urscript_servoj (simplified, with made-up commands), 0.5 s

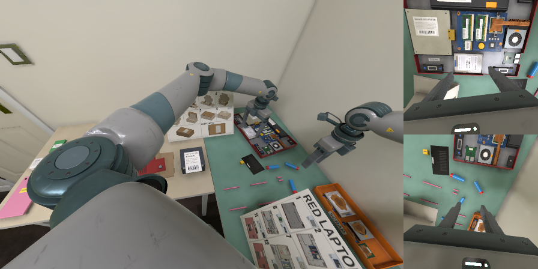R joints 96 27 -107 93 -85 76 5, 642 -122 153, 0 0 -100, 87 -50 0, 60. L joints 86 23 -104 65 -87 75 22, 743 191 73, -1 2 -100, -33 -94 -1, 107. Torso joints 744. Base. Head 40 49. Camera 118 50 667, 50 43 -75, 64 -76 0
right: servoj([1.6813, 0.4627, -1.8636, 1.6169, -1.4890, 1.3252, 0.0795])
right: rq_move(136)
left: servoj([1.5057, 0.4012, -1.8227, 1.1281, -1.5135, 1.3099, 0.3879])
left: rq_move(42)
set_torso([0.744])
set_base([0.000, 0.000, 0.0000])
set_head([0.7006, 0.8486])

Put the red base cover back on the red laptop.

right: servoj([1.6839, 0.4630, -1.8623, 1.6173, -1.4873, 1.3275, 0.0793])
left: servoj([1.6039, 0.6783, -1.8721, 1.6772, -1.5765, 1.3022, 1.3155])
left: rq_move(172)
set_torso([0.743])
set_base([0.000, 0.000, 0.0002])
